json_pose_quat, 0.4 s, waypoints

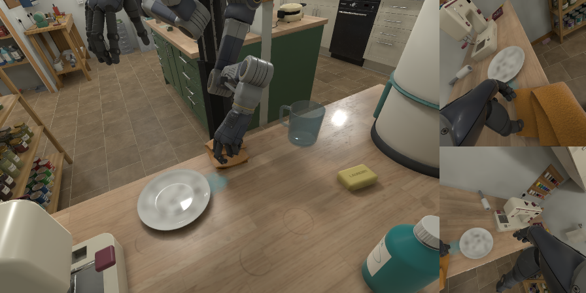R 518 62 366, 0 0 -100, 100 0 0, 96, tips 15 -12 123, 21 106 124, 4 106 125, -13 107 122, -28 104 102. L 467 253 53, -10 4 -99, -87 48 11, 50, tips 15 -14 125, 24 -79 126, 7 -79 125, -10 -41 66, -22 -39 59. Camera 917 421 487, -70 -31 -65, -33 94 -10
{"right": {"position": [0.518, 0.062, 0.366], "rotation": [0.000, 0.707, 0.707, -0.001], "gripper": 0.096, "thumb": [0.015, -0.012, 0.123], "index": [0.021, 0.106, 0.124], "middle": [0.004, 0.106, 0.125], "ring": [-0.013, 0.107, 0.122], "little": [-0.028, 0.104, 0.102]}, "left": {"position": [0.467, 0.253, 0.053], "rotation": [0.033, 0.506, -0.861, -0.043], "gripper": 0.050, "thumb": [0.015, -0.014, 0.125], "index": [0.024, -0.079, 0.126], "middle": [0.007, -0.079, 0.125], "ring": [-0.010, -0.041, 0.066], "little": [-0.022, -0.039, 0.059]}}

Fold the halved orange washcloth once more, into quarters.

{"left": {"position": [0.464, 0.253, 0.032], "rotation": [0.002, 0.392, -0.920, -0.005], "gripper": 0.049, "thumb": [0.015, -0.015, 0.125], "little": [-0.021, -0.039, 0.059]}}
